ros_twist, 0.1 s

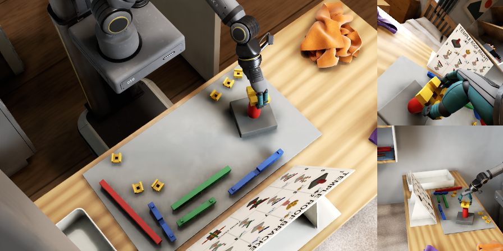R 523 185 988, 0 0 -100, 93 -36 0, 50, tips 17 4 105, 18 67 106, 3 66 105. Camera 1000 -398 2268, -37 26 -89, 62 78 -3

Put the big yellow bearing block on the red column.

twist: {linear: {x: -0.001, y: -0.009, z: 0.001}, angular: {x: 0.07, y: -0.01, z: 0.18}}
gripper: {position: 0.035}
thumb: {thumb_x: 0.000, thumb_y: 0.000, thumb_z: 0.000}
index: {index_x: 0.000, index_y: 0.000, index_z: 0.000}
middle: {middle_x: 0.000, middle_y: 0.000, middle_z: 0.000}
